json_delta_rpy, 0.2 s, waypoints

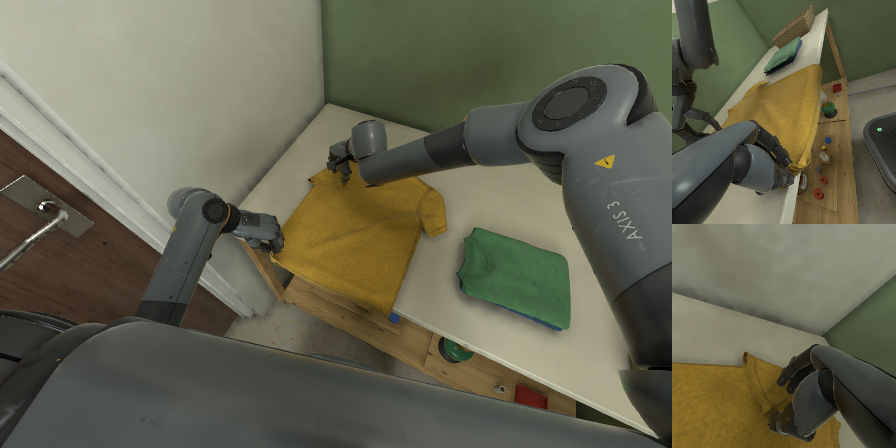R 645 107 836, 0 0 -100, 82 57 0, 34, tips 17 22 124, 26 72 125, 6 72 124, -15 72 121. L 384 241 804, 0 0 -100, -43 90 0, 0, tips 17 -43 124, 25 -60 124, 6 -55 127, -13 -51 121. Base. Head 11 57. Camera 118 15 1399, 53 11 -84, 20 -98 0

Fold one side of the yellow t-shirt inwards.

{"right": {"position": {"x": 0.0, "y": -0.1, "z": 0.0}, "grip": 0.36, "thumb": {"thumb_x": 0.0, "thumb_y": -0.5, "thumb_z": 0.1}, "index": {"index_x": -0.2, "index_y": 0.1, "index_z": 0.0}, "middle": {"middle_x": 0.0, "middle_y": -0.7, "middle_z": 0.2}, "ring": {"ring_x": -0.5, "ring_y": 0.0, "ring_z": 0.0}}, "left": {"position": {"x": 0.2, "y": -0.4, "z": 0.9}, "rotation": {"roll": 0.1, "pitch": 0.0, "yaw": 0.0}, "thumb": {"thumb_x": 3.5, "thumb_y": -29.3, "thumb_z": -14.3}, "index": {"index_x": -0.6, "index_y": 12.9, "index_z": -4.7}, "middle": {"middle_x": 0.0, "middle_y": 14.3, "middle_z": -6.6}, "ring": {"ring_x": 0.3, "ring_y": -0.6, "ring_z": 0.1}}}
